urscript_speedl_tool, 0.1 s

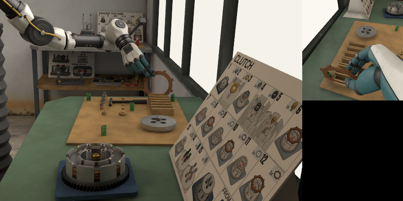R 6 268 1292, 60 80 3, 5 0 -100, 13, tips 15 33 124, 24 61 125, 6 61 126, -10 40 66, -21 39 60. Base. Camera 1175, 1 28 96, 100 -4 0

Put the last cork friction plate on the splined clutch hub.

speedl(in_tool([0.000, 0.000, 0.000, 0.00, 0.00, 0.00]), a=5)
rq_move(245)
set_thumb([0.001, 0.026, 0.000])
set_index([0.000, -0.025, 0.000])
set_middle([0.000, -0.030, 0.000])
set_ring([0.000, 0.000, 0.000])
set_little([0.000, 0.000, 0.000])
set_base([0.000, 0.000, 0.00])
